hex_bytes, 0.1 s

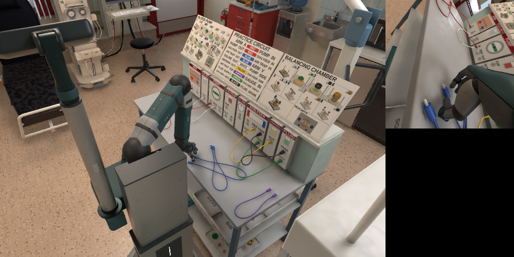R 14 1121 1079, 35 94 -5, 15 0 99, 18, tips 17 23 106, 17 68 108, 6 44 74. Base. Camera 1978, 0 64 77, 100 0 0

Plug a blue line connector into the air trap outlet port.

80D7F8827800800800D788038198008037D27F4800800800800800800
